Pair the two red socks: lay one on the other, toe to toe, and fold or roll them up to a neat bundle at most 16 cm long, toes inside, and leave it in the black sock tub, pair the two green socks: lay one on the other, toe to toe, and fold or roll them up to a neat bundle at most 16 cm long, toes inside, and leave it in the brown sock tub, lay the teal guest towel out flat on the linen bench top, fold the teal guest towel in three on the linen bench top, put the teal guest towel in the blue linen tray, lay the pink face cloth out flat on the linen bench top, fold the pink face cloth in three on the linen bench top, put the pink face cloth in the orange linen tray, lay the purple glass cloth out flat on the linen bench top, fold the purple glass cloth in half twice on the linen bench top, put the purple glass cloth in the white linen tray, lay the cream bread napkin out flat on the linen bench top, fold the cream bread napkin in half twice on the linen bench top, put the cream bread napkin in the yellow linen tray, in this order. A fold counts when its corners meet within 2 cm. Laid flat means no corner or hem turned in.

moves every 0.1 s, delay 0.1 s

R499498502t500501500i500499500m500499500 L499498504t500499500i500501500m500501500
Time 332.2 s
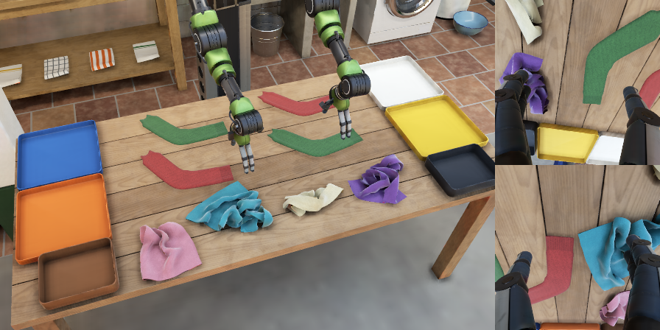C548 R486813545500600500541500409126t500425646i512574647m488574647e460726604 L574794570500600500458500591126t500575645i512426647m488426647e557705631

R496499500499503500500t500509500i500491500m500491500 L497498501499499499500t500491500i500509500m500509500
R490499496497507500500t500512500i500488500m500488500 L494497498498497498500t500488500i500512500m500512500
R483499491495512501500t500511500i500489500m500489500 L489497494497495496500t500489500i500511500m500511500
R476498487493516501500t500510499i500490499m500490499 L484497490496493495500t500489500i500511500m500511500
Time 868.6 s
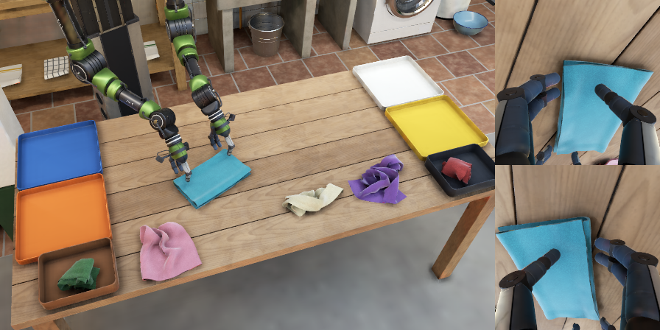C548 R430837544507599491440511580048t500467646i512532647m488532647e345755606 L467835576507599491571489430048t500533645i512468647m488468647e422756671

L499500501
hold
hold
hold
hold
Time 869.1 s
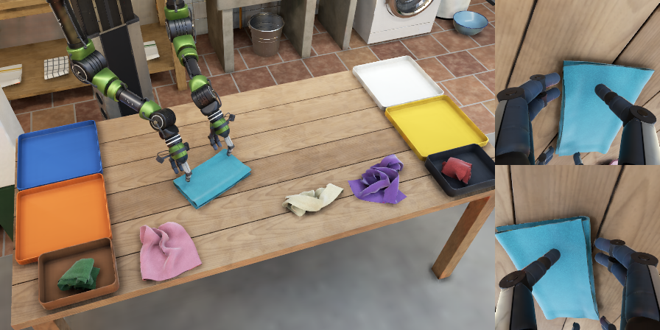C548 R430837544507599492441510580048t500467646i512532647m488532647e346755605 L467836576507599492570489430048t500533645i512468647m488468647e422756670

hold
R500500500
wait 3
R499501501 L499502501
R499504501 L499506501
R498508501501500501500 L499510501
R498511501 L499513501501500501500
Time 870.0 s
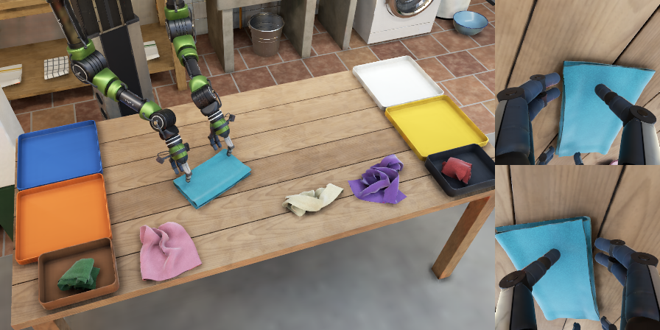C548 R430838544507599492441510580048t500467646i512532647m488532647e346755605 L467836576507599492570489430048t500533645i512468647m488468647e422756670

R498512501 L499516501
R498512501501500501500 L499516501501500501500
R499510501 L499514501
R499507500 L499510502
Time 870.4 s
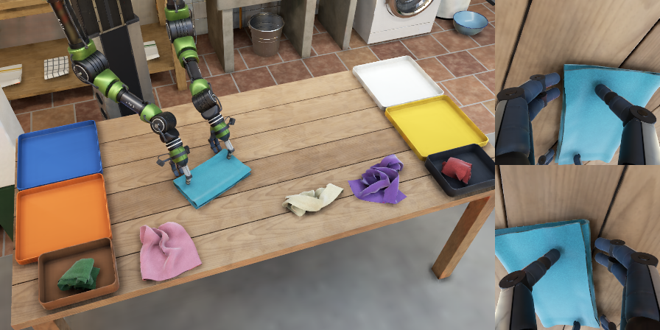C548 R429842544506600493440509580048t500467646i512532647m488532647e347755604 L467841576506600493570491430048t500533645i512468647m488468647e423756668

R499504501
R499502501 L499503501
Rt500499500
hold
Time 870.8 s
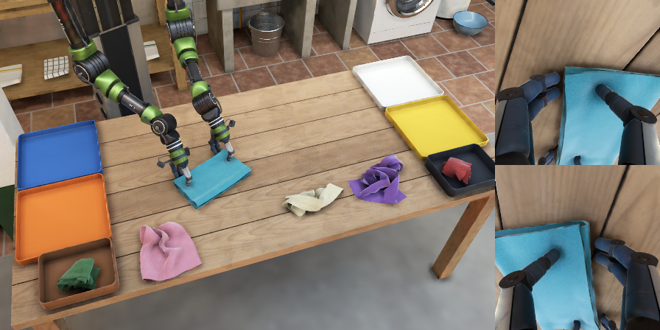C548 R429843544506600494440509580048t500467645i512532647m488532647e348755604 L467844576506600493570490430049t500534645i512468647m488468647e423755667

L500501501501500501500
hold
hold
L499501501
